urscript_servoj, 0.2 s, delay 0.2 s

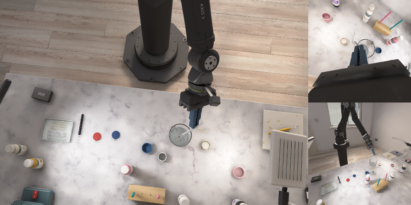R joints -71 41 97 -101 17 78, 297 594 144, 50 55 -67, 86 -21 47, 4. Camera 471 629 1007, -13 -19 -97, -79 61 -2
servoj([-1.2348, 0.7101, 1.6908, -1.7568, 0.3028, 1.3598])
rq_move(247)

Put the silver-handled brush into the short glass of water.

servoj([-1.2225, 0.7599, 1.6928, -1.9328, 0.3093, 1.5350])
rq_move(255)
